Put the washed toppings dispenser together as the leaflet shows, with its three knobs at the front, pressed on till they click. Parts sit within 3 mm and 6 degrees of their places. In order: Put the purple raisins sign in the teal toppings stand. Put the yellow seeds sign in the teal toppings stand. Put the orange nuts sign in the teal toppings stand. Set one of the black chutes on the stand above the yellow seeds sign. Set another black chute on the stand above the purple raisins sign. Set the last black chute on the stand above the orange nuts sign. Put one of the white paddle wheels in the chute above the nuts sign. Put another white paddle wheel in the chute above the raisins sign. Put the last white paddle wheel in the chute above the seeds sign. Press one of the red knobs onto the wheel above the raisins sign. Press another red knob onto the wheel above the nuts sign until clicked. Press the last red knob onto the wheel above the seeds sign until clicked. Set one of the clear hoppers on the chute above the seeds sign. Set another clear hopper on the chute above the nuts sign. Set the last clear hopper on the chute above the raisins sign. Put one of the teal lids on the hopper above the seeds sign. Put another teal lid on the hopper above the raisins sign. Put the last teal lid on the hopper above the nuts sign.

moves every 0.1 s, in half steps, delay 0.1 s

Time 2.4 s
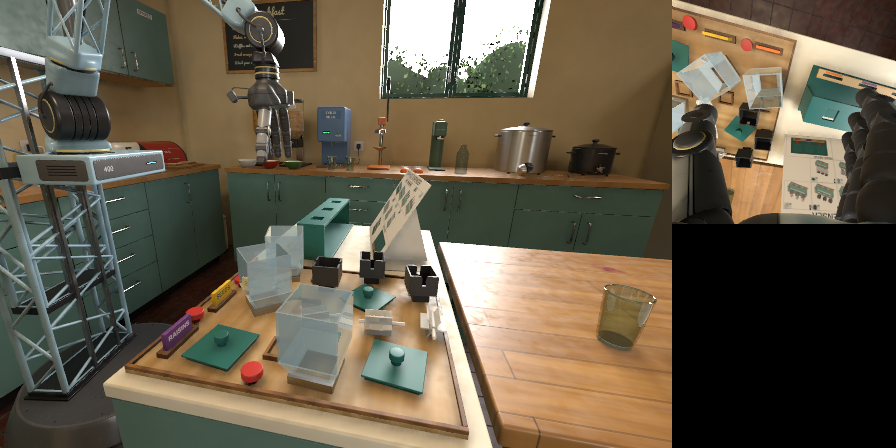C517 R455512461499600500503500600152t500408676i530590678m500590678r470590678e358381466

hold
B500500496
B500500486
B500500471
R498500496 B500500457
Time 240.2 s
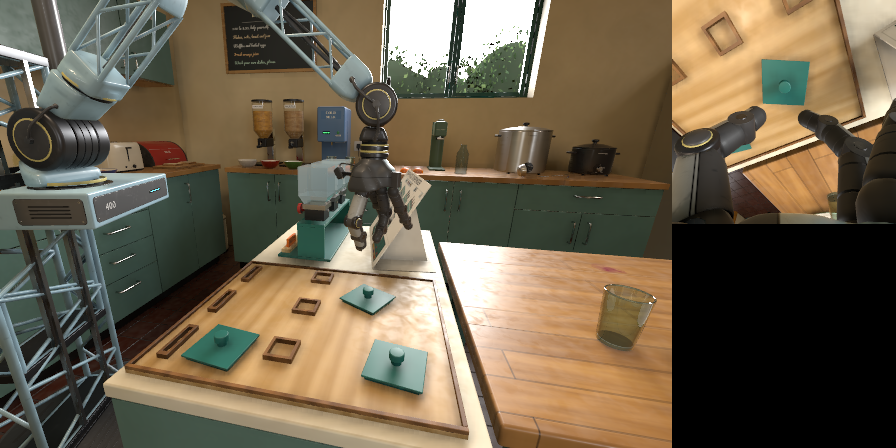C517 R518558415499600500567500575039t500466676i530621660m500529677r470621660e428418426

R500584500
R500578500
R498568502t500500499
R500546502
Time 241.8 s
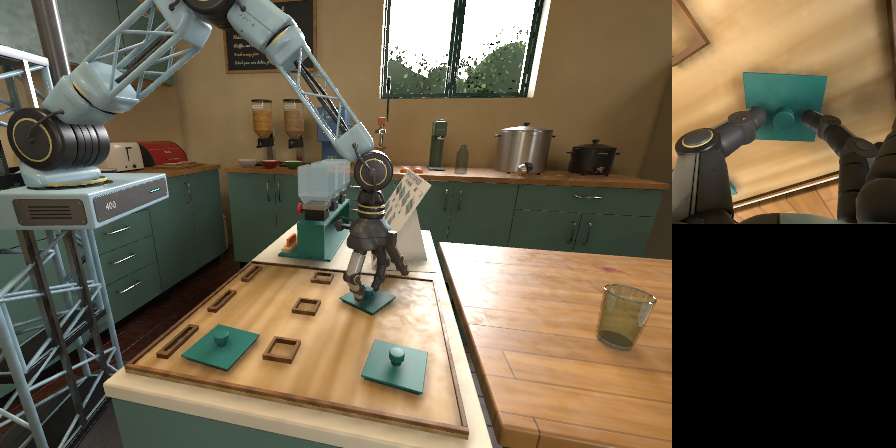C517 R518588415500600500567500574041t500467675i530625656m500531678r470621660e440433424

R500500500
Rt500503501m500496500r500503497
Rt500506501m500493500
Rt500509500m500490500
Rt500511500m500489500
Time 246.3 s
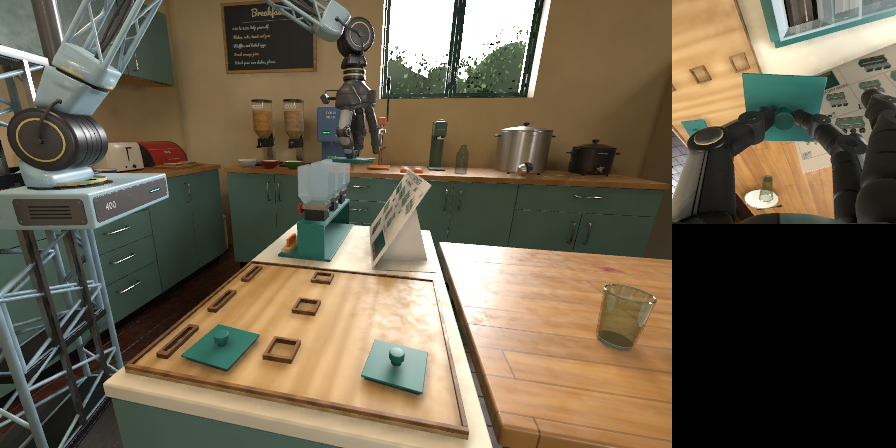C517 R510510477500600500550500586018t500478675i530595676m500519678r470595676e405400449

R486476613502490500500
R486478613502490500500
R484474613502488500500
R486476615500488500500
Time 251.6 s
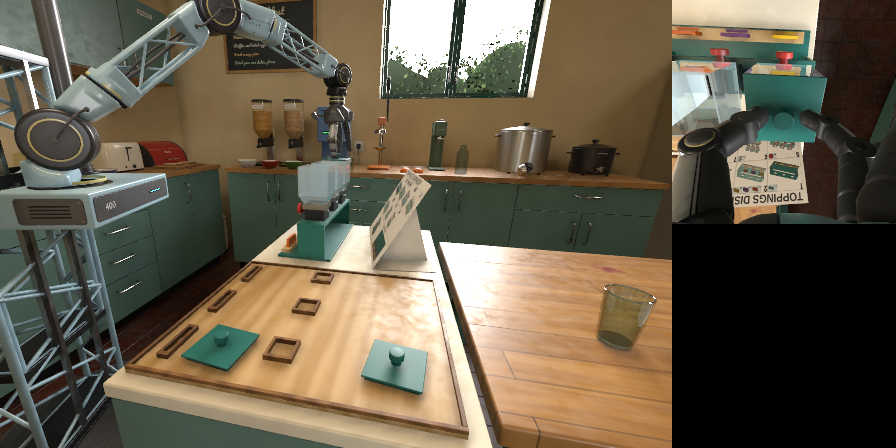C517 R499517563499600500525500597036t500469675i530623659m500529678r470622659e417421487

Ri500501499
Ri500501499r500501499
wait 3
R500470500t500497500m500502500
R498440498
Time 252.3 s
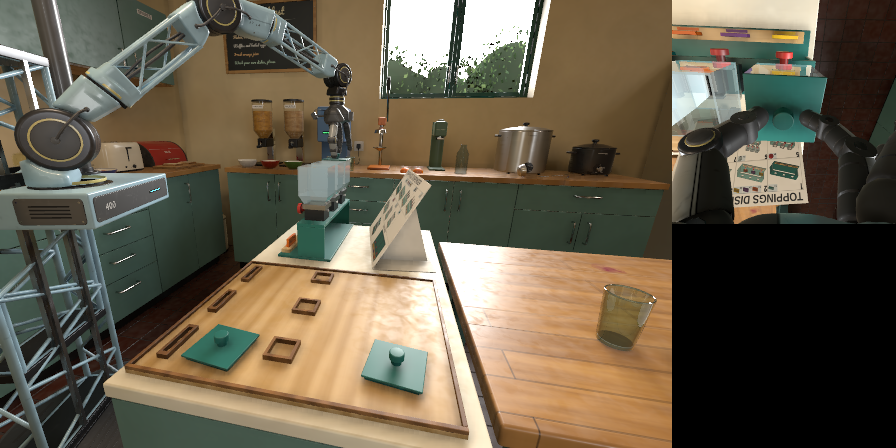C517 R499517563499600500525500597036t500469675i530624657m500529678r470625657e417421487

R493420479
R487428455
R481458422
R471490400
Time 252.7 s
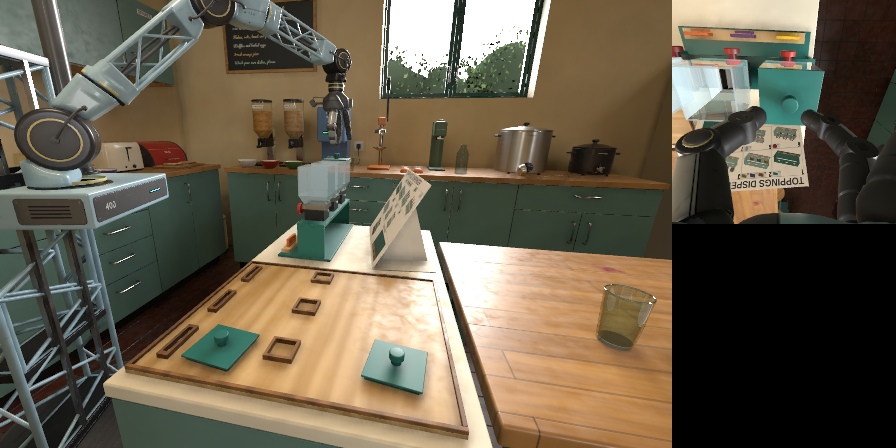C517 R498504559499600500525500597041t500467675i530625657m500531678r470625657e413416483

R468512387
R468514387500502500500
R470514388
R470512388
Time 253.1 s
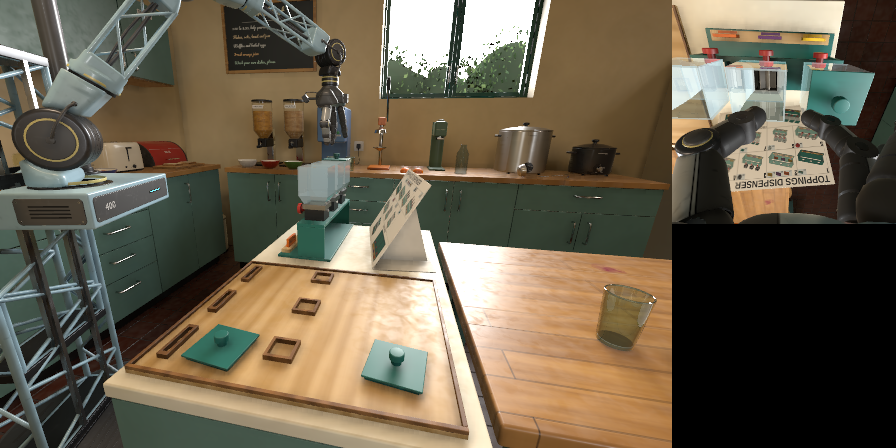C517 R492504538499600501525500597041t500467675i530625657m500531678r470625657e404404470

R470512388500502502500
R468514387
R468514387498502502500
R468514387498502500500
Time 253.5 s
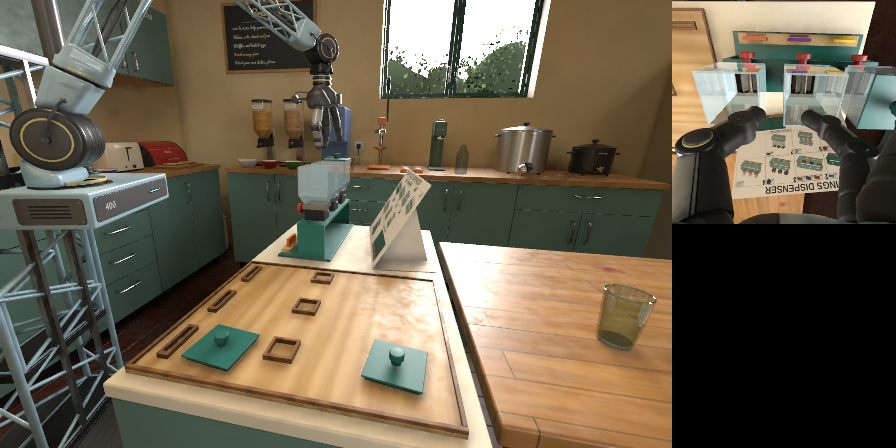C517 R486507516499600501526499596041t500467675i530625657m500531678r470625657e395395458

R470514388
R468512387
R470512388498502502500
R470514390
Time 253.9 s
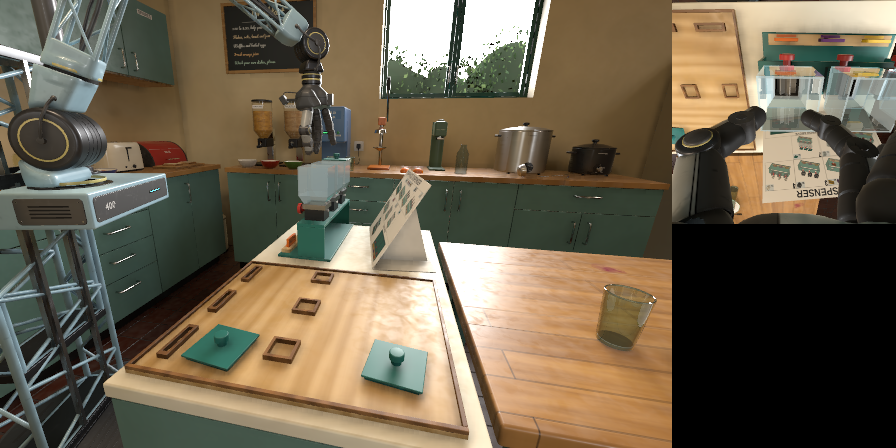C517 R480510493500600501527499596041t500467675i530625657m500531678r470625657e385390449

R470514388
R468514387500502500500
R468514387
R468514387498502500500
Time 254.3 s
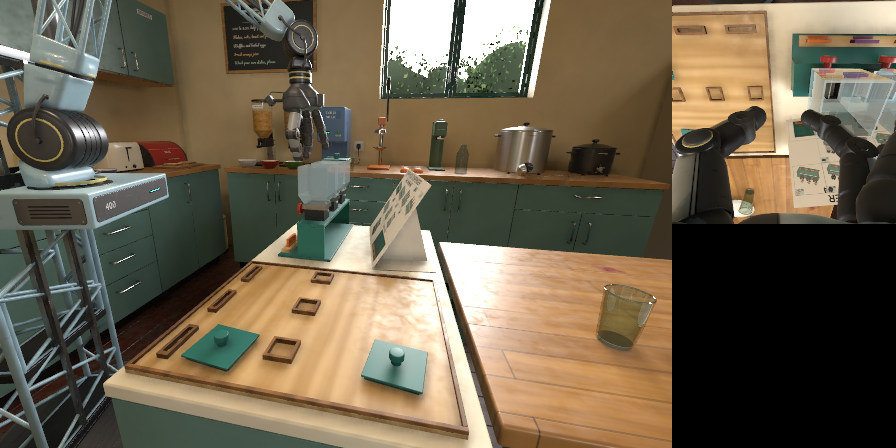C517 R473513470500600501528499596041t500467675i530625657m500531678r470625657e377386442

R470514388
R468514387498502500500
R470514388
R468514387
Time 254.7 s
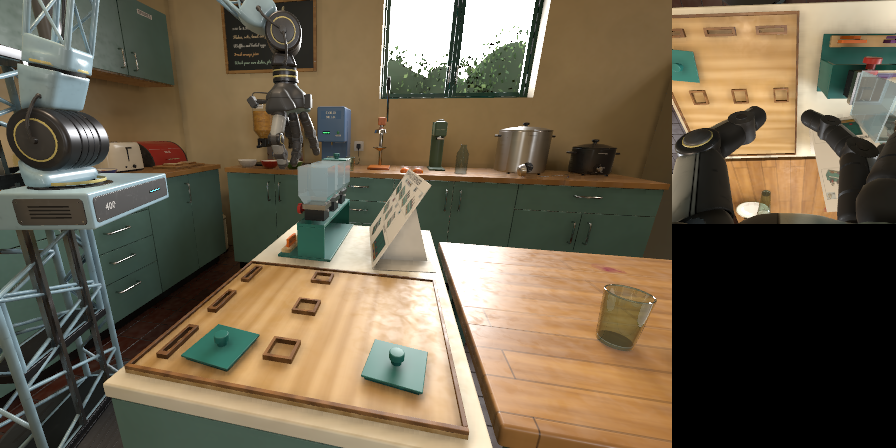C517 R467516448500600501529499596041t500467675i530625657m500531678r470625657e370384437

R468514387498502502500
R468514387
R468514387498502500500
R470514388498502500500
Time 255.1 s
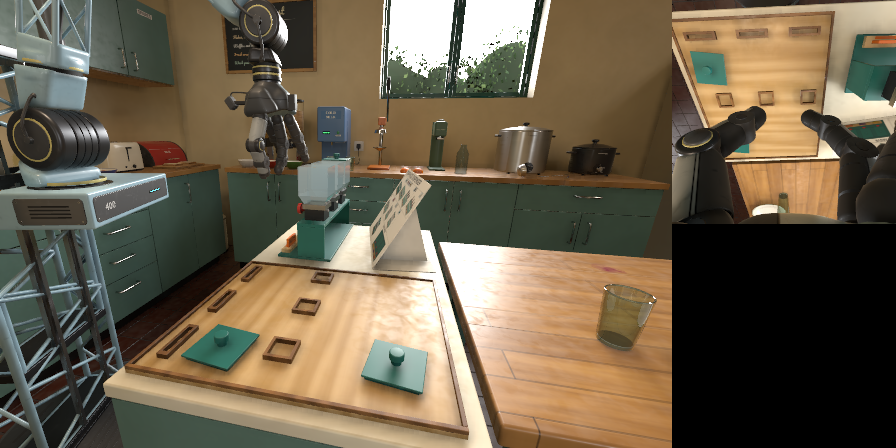C517 R461519425500600501530500595041t500467675i530625657m500531678r470625657e367383433

R468514387
R468516387
R470520390498502500500
R471528394
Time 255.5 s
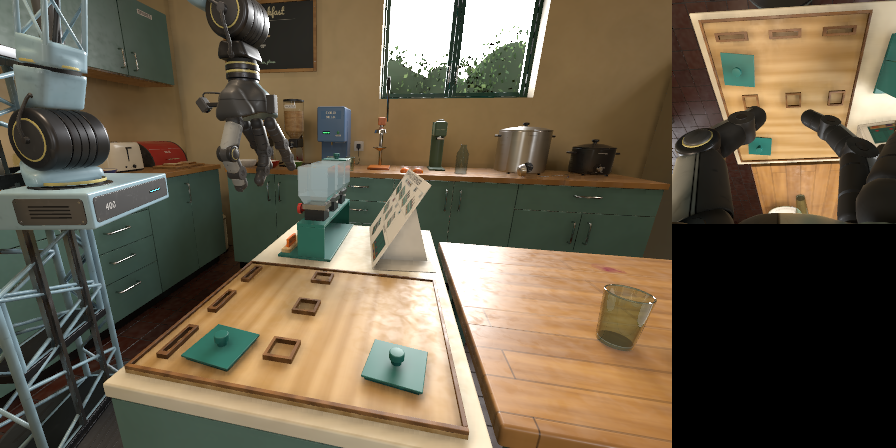C517 R454522402500600501531499595041t500467675i530625657m500531678r470625657e366383429

R473542402498502500500
R474554410
R479568426e550518469
R484576441
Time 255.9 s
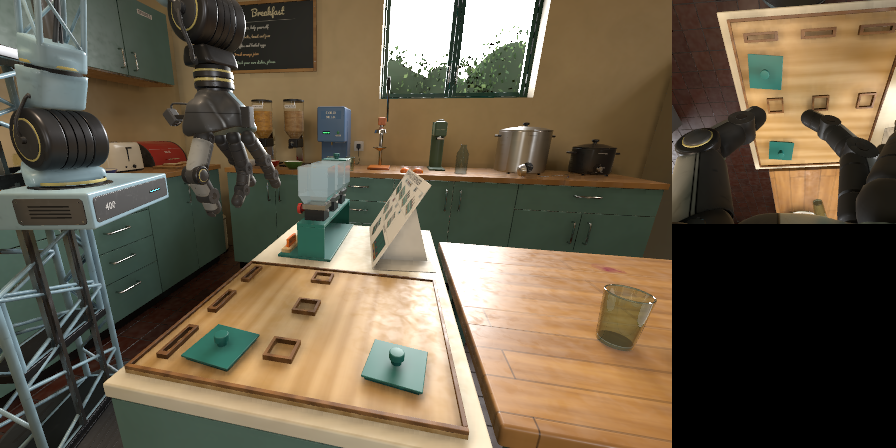C517 R449530382500600501532499595041t500467675i530625657m500531678r470625657e372385423

R489584459
R492588471
R495590486
R498588494
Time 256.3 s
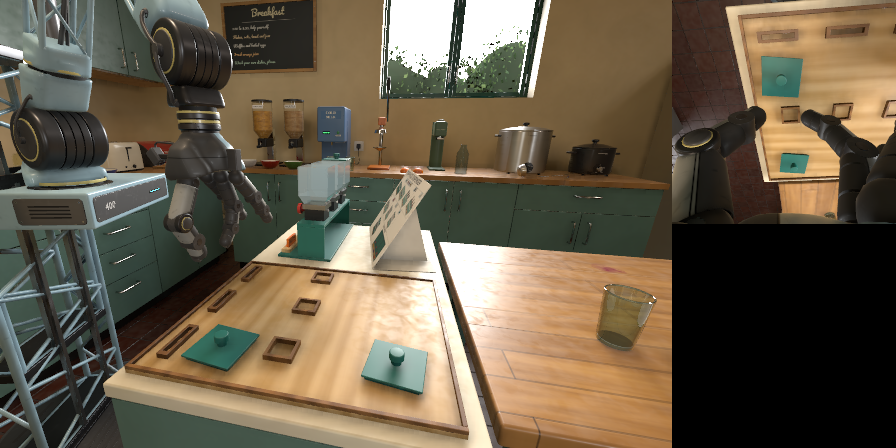C517 R446546373500600501532499595041t500467675i530625657m500531678r470625657e384390415

R498586498
R498584500
R500584502
R502584502
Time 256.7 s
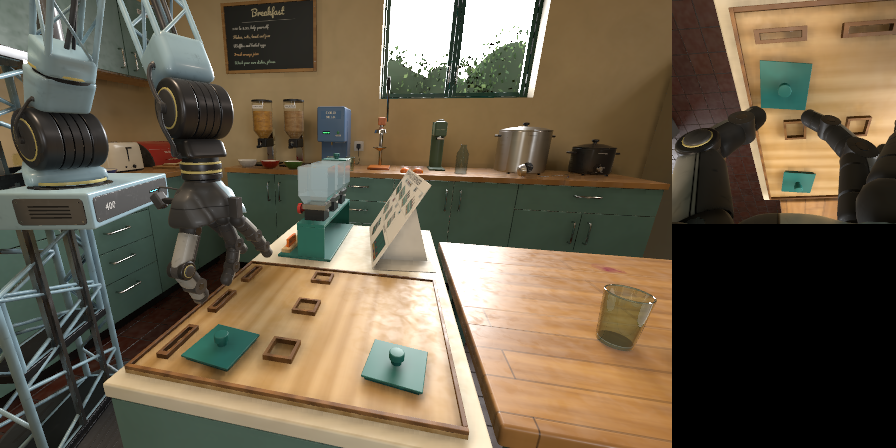C517 R446564372500600500532500595041t500467675i530625657m500531678r470625657e396397408

R500576500
R500562498
R500534500
hold
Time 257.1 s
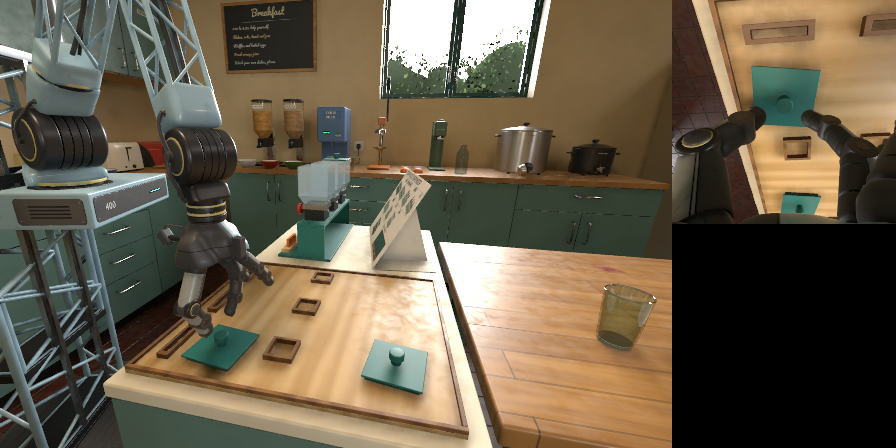C517 R446579372500600500532500595041t500467675i530625657m500531678r470625657e406406401

hold
hold
hold
R500514500500502500500
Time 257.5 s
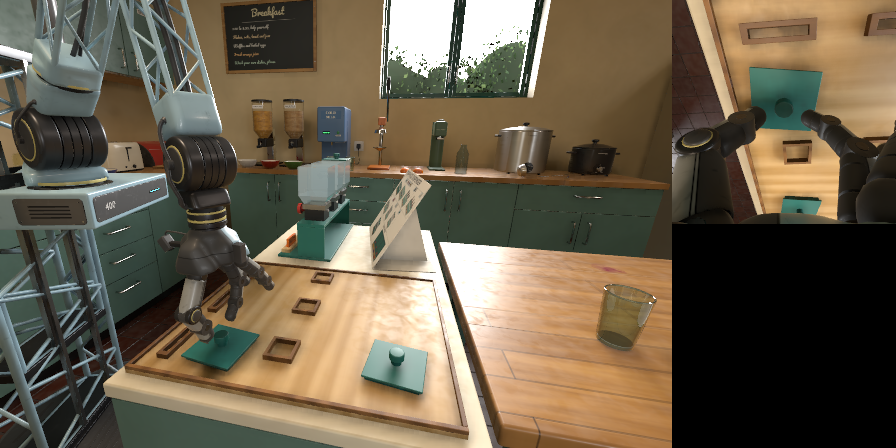C517 R446581372500600500532500595041t500467675i530625657m500531678r470625657e407407400

R500526500
R500534500500502500500
R500528500
R498516502
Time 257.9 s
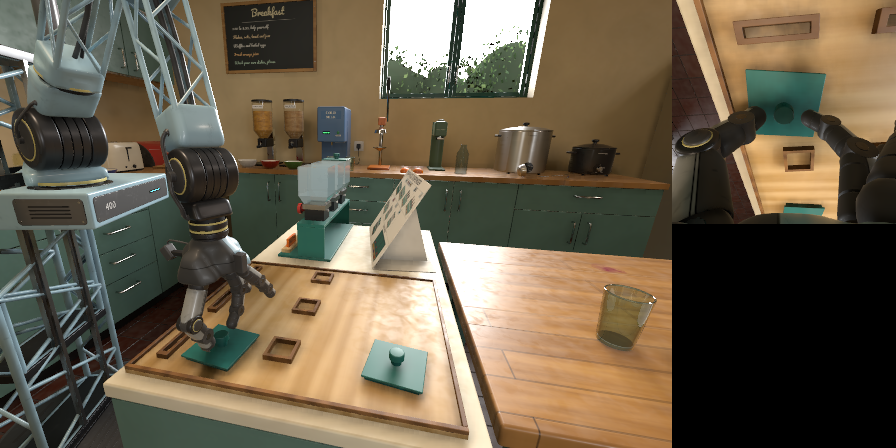C517 R446586372500600500533500594041t500467675i530625657m500531678r470625657e410409398

R500506500
hold
hold
Rt500503500m500497500
Rt500506500m500493500
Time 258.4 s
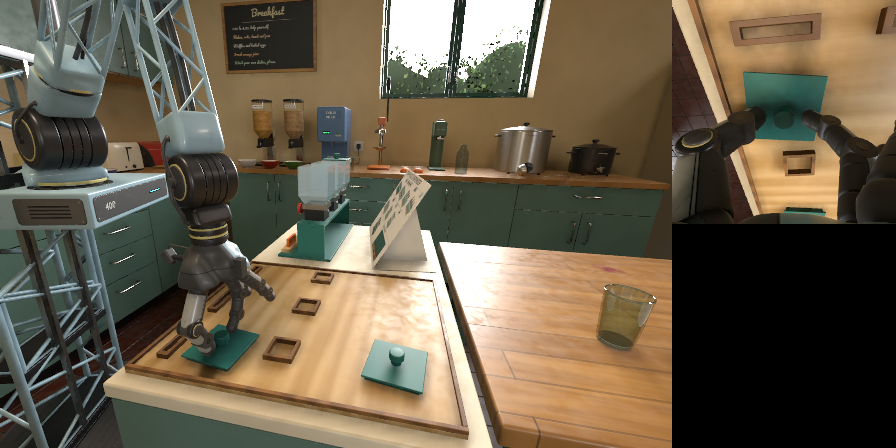C517 R446587372500600500533500594041t500467675i530625657m500531678r470625657e411411397

Rt500509500m500490500
Rt500511500m500489500
Rt500511500m500490500
Rt500506500m500495500
